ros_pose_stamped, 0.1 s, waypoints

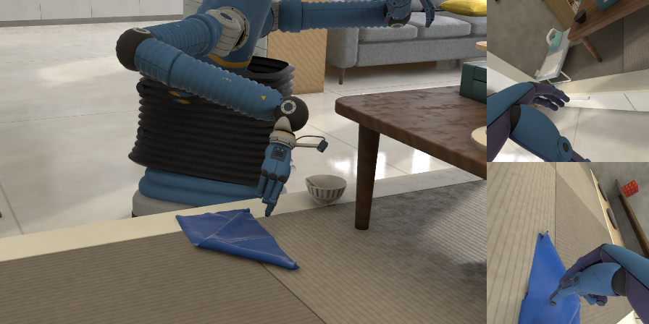R 532 -972 88, -21 -4 -98, 16 -99 0, 5, tips 16 27 144, 15 60 143, 6 34 80, -9 31 71. L 703 -27 427, 0 0 -100, -100 0 0, 116, tips 15 27 139, 23 -111 142, 6 -111 142, -10 -112 137. Camera 993 -2520 749, -31 90 -32, 94 33 2
right_pose: {position: {x: 0.5324, y: -0.9717, z: 0.0878}, orientation: {x: 0.991, y: 0.078, z: -0.106, w: 0.011}}
right_gripper: {position: 0.0046}
right_thumb: {thumb_x: 0.0163, thumb_y: 0.0270, thumb_z: 0.1443}
right_index: {index_x: 0.0153, index_y: 0.0596, index_z: 0.1426}
right_middle: {middle_x: 0.0060, middle_y: 0.0335, middle_z: 0.0796}
right_ring: {ring_x: -0.0085, ring_y: 0.0314, ring_z: 0.0710}
left_pose: {position: {x: 0.7031, y: -0.0268, z: 0.4266}, orientation: {x: 0.707, y: -0.707, z: 0.000, w: 0.001}}
left_gripper: {position: 0.1162}
left_thumb: {thumb_x: 0.0152, thumb_y: 0.0268, thumb_z: 0.1388}
left_index: {index_x: 0.0230, index_y: -0.1109, index_z: 0.1422}
left_middle: {middle_x: 0.0060, middle_y: -0.1109, middle_z: 0.1421}
left_ring: {ring_x: -0.0105, ring_y: -0.1116, ring_z: 0.1374}

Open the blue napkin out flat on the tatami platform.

right_pose: {position: {x: 0.4897, y: -0.9149, z: 0.0848}, orientation: {x: 0.967, y: 0.213, z: -0.137, w: 0.015}}
right_gripper: {position: 0.0054}
right_thumb: {thumb_x: 0.0149, thumb_y: 0.0242, thumb_z: 0.1444}
right_index: {index_x: 0.0152, index_y: 0.0590, index_z: 0.1425}
right_middle: {middle_x: 0.0060, middle_y: 0.0345, middle_z: 0.0816}
right_ring: {ring_x: -0.0088, ring_y: 0.0314, ring_z: 0.0713}
left_pose: {position: {x: 0.7032, y: -0.0279, z: 0.4268}, orientation: {x: 0.707, y: -0.707, z: -0.001, w: 0.000}}
